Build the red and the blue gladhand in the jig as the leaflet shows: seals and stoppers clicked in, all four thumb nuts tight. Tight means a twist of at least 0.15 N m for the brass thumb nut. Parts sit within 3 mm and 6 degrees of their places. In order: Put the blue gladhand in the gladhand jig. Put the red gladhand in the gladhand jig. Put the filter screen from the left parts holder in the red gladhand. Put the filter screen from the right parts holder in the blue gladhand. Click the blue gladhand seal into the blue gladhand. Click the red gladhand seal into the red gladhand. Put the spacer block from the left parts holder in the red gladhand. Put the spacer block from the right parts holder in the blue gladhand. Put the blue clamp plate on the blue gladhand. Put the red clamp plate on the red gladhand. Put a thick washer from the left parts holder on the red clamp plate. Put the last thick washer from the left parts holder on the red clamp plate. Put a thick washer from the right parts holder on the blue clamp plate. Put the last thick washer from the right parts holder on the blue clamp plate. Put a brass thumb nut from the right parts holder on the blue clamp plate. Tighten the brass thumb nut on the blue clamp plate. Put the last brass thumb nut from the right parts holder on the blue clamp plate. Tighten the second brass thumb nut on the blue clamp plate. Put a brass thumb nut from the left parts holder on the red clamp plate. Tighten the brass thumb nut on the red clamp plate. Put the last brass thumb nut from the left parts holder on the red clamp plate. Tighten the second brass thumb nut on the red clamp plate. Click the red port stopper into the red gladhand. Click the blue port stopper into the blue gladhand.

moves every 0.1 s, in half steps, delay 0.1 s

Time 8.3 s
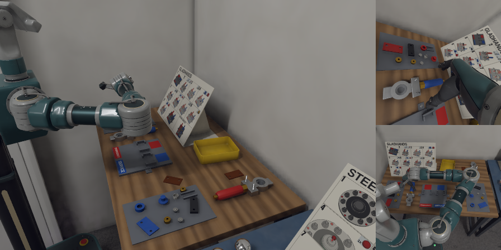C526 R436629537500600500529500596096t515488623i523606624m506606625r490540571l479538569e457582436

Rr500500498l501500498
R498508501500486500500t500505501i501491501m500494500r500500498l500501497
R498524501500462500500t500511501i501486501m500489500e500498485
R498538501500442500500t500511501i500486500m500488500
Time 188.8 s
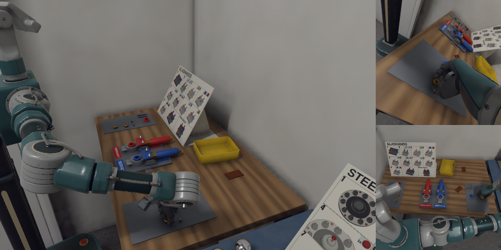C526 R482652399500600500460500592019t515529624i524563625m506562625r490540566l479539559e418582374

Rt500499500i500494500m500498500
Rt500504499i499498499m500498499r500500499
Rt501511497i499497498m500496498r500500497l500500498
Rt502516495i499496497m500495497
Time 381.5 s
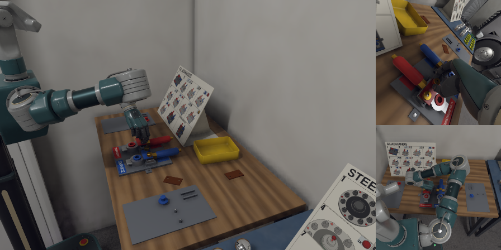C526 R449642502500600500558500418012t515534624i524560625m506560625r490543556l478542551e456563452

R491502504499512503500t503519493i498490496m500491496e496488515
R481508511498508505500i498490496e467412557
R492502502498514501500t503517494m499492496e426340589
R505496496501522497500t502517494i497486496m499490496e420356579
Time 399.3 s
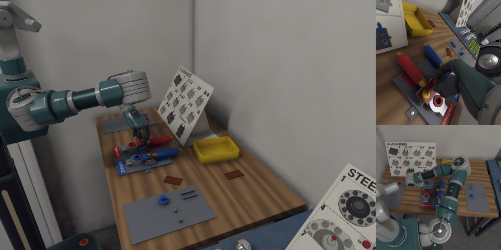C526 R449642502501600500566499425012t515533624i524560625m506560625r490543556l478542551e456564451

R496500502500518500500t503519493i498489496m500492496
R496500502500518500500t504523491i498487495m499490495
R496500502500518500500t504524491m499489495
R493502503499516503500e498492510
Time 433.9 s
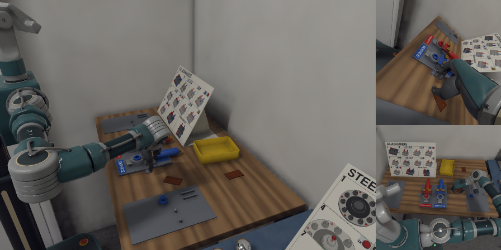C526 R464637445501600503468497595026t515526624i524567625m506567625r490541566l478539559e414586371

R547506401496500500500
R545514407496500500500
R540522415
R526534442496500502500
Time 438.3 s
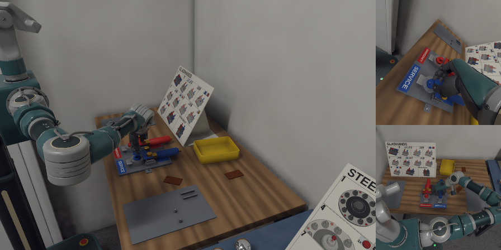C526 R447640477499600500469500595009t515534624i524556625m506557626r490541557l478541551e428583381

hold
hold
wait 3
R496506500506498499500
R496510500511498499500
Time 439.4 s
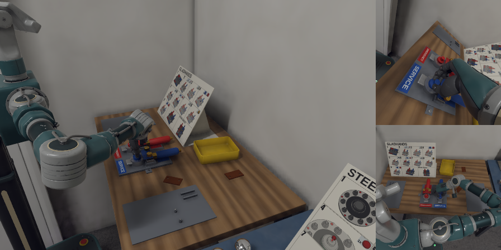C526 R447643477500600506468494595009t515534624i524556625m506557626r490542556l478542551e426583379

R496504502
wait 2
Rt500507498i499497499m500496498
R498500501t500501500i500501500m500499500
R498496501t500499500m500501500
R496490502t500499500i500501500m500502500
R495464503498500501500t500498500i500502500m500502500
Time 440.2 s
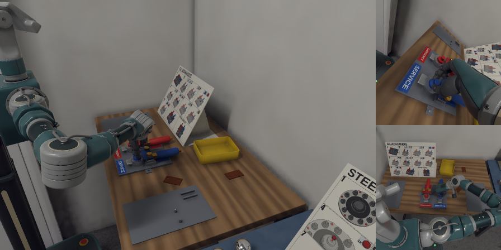C526 R447643477500600506468494595012t516532625i524558625m506559626r490542556l478542551e426583379

R492436506496500500500t500498500i500503500m500503500
R485410520t500492500i500509500m500509500r500500503l500499503
R476402533493500499500i500510500m500510499r500499503
R470404545r500498507l501498506
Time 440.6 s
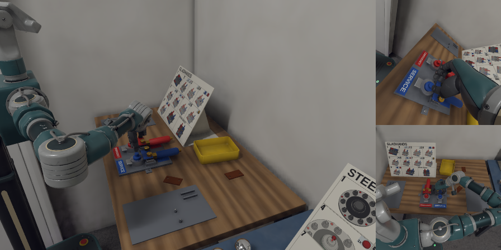C526 R446633478500600505468496595019t515529625i524562625m506563626r490542557l478541551e426582380

R465416549494500501500t500499500m500503500r500499505l500499503e536468534
R470434540496500500500l500500503e529466530
R478454528r500500502l500500502
R486478513r500500502
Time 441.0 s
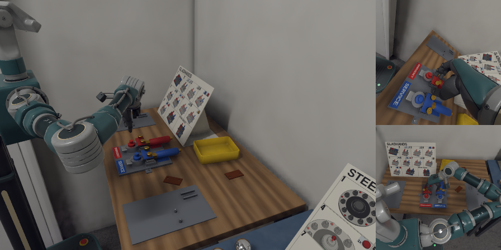C526 R440615487500600501468499595031t515524625i524569625m506570625r490540563l478540557e434576387

Rr500500502
R496498502r500500502l501500501
hold
hold
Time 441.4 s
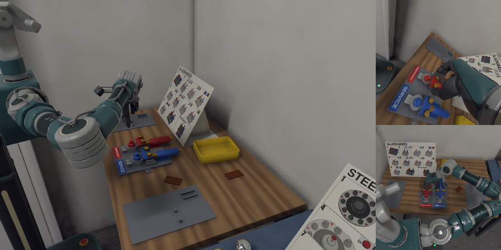C526 R439613488500600500468500595031t515524625i524569625m506570625r490540565l478540558e435575388

Rl500499501
hold
hold
hold
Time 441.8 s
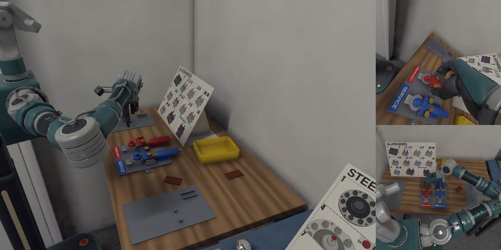C526 R439613489500600500468500595031t515524625i524569625m506570625r490540566l479539560e435575388

hold
hold
hold
hold
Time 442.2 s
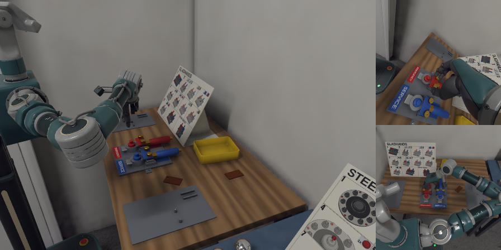C526 R439613489500600500468500595031t515524625i524569625m506570625r490540566l479539560e435575388

done
